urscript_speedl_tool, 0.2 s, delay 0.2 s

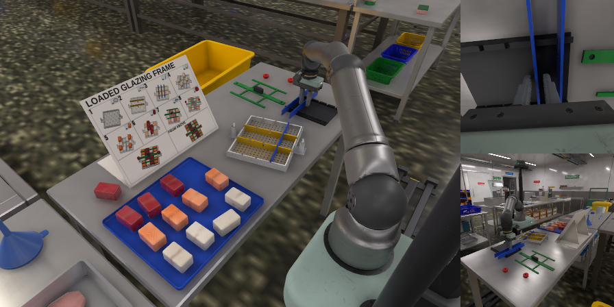R 306 721 1171, 0 100 0, -78 0 63, 20. Base. Camera 749, -1 65 76, 100 1 0

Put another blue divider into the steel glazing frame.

speedl(in_tool([0.000, 0.000, 0.004, 0.00, 0.00, 0.00]), a=5)
rq_move(255)
set_base([0.000, 0.000, 0.00])
